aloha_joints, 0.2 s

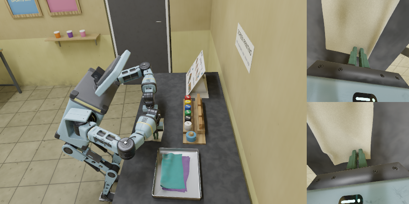R joints 115 29 -83 102 83 -95 -22, 501 -103 15, 0 -1 -100, 100 9 0, 7. L joints 134 29 -106 115 -86 77 -1, 444 93 15, 0 0 -100, -100 -9 0, 8. Torso joints 309. Base. Camera 718 -1202 1112, -15 80 -58, 99 13 -9
[2.339, 0.508, -1.842, 2.001, -1.500, 1.339, -0.019, 0.08, 2.006, 0.498, -1.444, 1.786, 1.454, -1.664, -0.385, 0.06, 0.309, 0.000, 0.000, 0.000]

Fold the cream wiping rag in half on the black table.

[2.338, 0.511, -1.843, 2.010, -1.503, 1.337, -0.021, 0.08, 2.005, 0.500, -1.439, 1.788, 1.456, -1.660, -0.368, 0.08, 0.309, 0.000, 0.000, 0.000]
